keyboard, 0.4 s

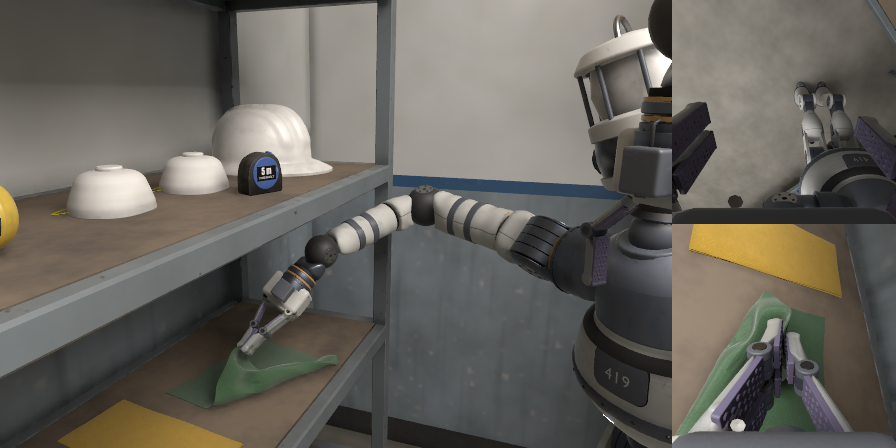R -171 463 946, -61 67 -43, -79 -45 43, 2. L 268 174 418, 0 100 0, -39 0 92, 120. Camera 1309, 0 23 97, 100 0 0

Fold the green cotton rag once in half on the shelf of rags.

R> a2 f1 w3 x2
